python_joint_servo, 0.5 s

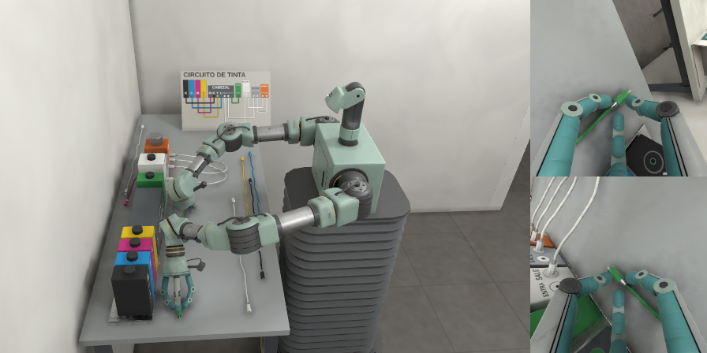R joints 88 6 -115 60 123 -126 10, 591 -190 23, -1 -64 -77, 1 77 -64, 23, tips 0 -19 147, 17 10 147, -17 10 146. L joints 87 23 -111 67 113 -123 3, 592 329 23, -5 64 -76, -5 76 64, 24, tips 0 20 146, 17 -10 146, -17 -10 147. Torso joints 346. Base. Camera 475 1329 1181, -11 -82 -56, -99 10 4
right.servo_j([1.542, 0.101, -1.999, 1.045, 2.140, -2.194, 0.176])
right.gripper.move(0.023)
right.move_thumb(0.000, -0.019, 0.147)
right.move_index(0.017, 0.010, 0.147)
right.move_middle(-0.017, 0.010, 0.146)
left.servo_j([1.527, 0.400, -1.938, 1.165, 1.974, -2.154, 0.048])
left.gripper.move(0.024)
left.move_thumb(0.000, 0.020, 0.146)
left.move_index(0.017, -0.010, 0.146)
left.move_middle(-0.017, -0.010, 0.147)
torso.move(0.346)
base.move(0.000, 0.000, 0.000)

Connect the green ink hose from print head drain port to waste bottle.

right.servo_j([1.510, 0.094, -1.992, 1.012, 2.102, -2.174, 0.151])
right.gripper.move(0.025)
right.move_thumb(0.000, -0.020, 0.147)
right.move_index(0.018, 0.011, 0.147)
right.move_middle(-0.017, 0.012, 0.147)
left.servo_j([1.495, 0.391, -1.928, 1.133, 1.936, -2.127, 0.022])
left.gripper.move(0.025)
left.move_index(0.017, -0.011, 0.147)
left.move_middle(-0.018, -0.011, 0.147)
